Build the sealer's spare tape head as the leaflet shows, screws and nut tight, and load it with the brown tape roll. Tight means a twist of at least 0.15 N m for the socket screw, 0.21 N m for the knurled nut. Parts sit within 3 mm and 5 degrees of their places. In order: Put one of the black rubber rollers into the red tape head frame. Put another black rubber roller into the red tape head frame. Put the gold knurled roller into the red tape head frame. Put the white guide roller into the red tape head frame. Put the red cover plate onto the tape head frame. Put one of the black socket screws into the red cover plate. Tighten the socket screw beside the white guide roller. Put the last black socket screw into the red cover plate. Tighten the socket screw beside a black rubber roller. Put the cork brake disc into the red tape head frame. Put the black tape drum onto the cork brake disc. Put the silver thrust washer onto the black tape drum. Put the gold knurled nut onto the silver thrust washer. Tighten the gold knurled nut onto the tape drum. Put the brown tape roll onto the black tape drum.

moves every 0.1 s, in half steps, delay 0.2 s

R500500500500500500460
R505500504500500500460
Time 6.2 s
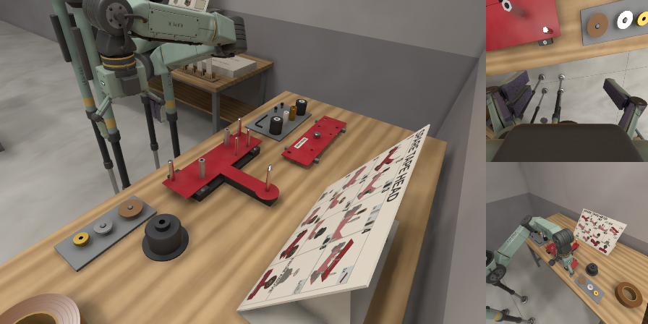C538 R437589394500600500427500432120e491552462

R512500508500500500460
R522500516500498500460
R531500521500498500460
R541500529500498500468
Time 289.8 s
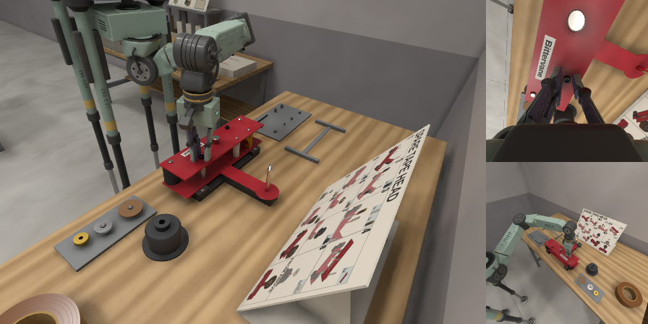C538 R477604392500600501599500486018e496551480

R500500500500450500500
R502500501500472500500
hold
hold
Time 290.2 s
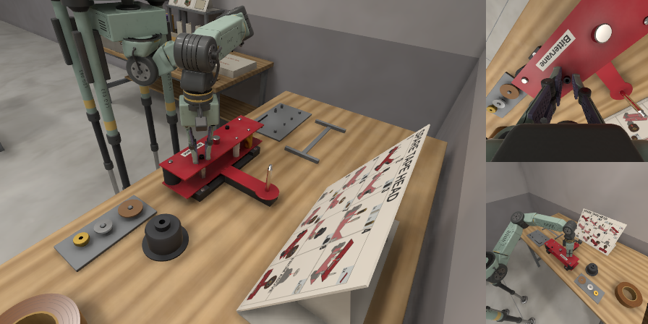C538 R477604392500600501598500521018e495548480

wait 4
R500500500500500500482
hold
hold
hold
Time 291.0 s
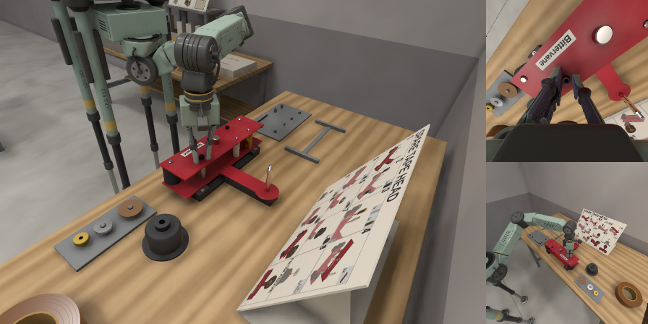C538 R477604392500600501598500521015e495548480

hold
hold
hold
hold
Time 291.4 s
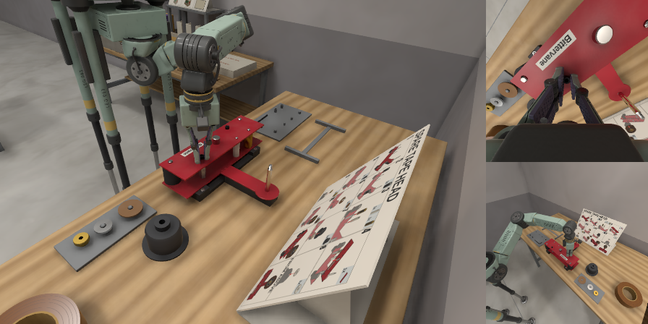C538 R477604392500600501598500521010e495548480

hold
hold
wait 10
R500498500500512500500
R500500500500542500500
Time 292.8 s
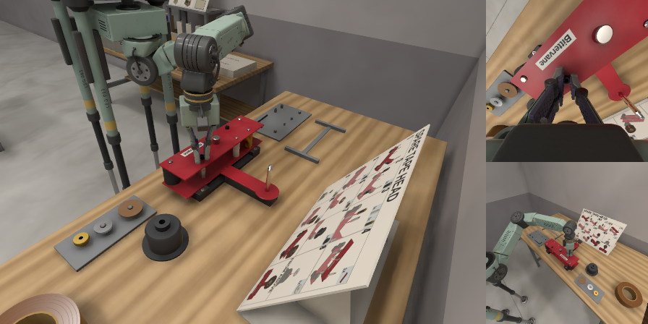C538 R477605392500600501598500521010e495548480

R500500500500568500500
R500500500500580500500
R498500499500580500500
R498500499500578500500
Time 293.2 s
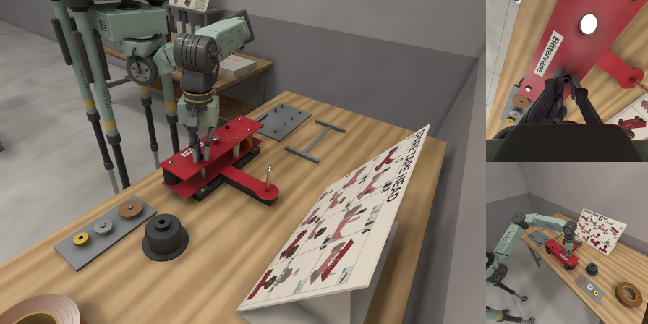C538 R477605392501600501597500477010e497552479

R498500499500580500500
R500500500500580500500
R500500500499580502500
R500500500499580502500
